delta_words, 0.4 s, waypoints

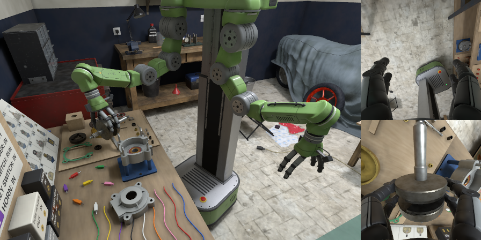R -339 526 795, 29 94 -19, 78 -35 -52, 90, tips 18 -53 147, 18 54 147, -18 53 147, -18 -53 147. L 469 598 594, 0 100 0, -98 0 -20, 126, tips 18 74 147, 18 -74 147, -18 -74 147, -18 74 147. Base. Camera 645, 0 52 85, 100 1 0

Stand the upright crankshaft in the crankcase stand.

R left 25 up 66 near 10 tipaway 5 ccw 22 tipleft 12 close 15t500533496i500454492m500454492r500547491 L right 1 away 1 tipaway 0 B500500500
